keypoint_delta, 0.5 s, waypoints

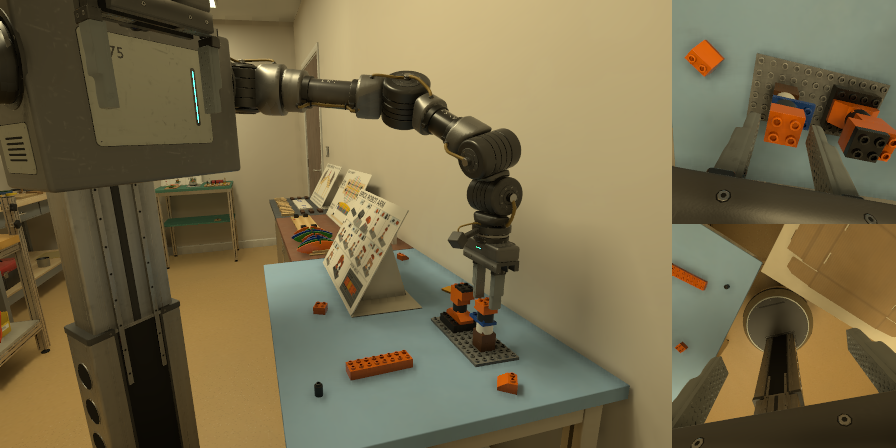R -183 -48 410, 0 100 0, -54 0 -84, 110. L 291 319 667, 0 100 0, -20 0 98, 44. Camera 439, -1 23 97, 100 3 0

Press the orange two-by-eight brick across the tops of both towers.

R500500500 L427487486497500506504499491
